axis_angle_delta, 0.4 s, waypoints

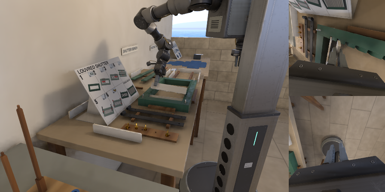R 438 -290 159, 0 0 -100, -18 -98 0, 15. L 257 420 91, -47 34 -82, 71 -41 -57, 7. Base. Camera -824 677 446, 92 -15 -37, -17 -99 0

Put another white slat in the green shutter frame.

left position: -1.0 0.4 -1.7; rotation: -0.71 0.39 0.59 1.3; gripper: 0.0
base: 0.0 0.0 0.0
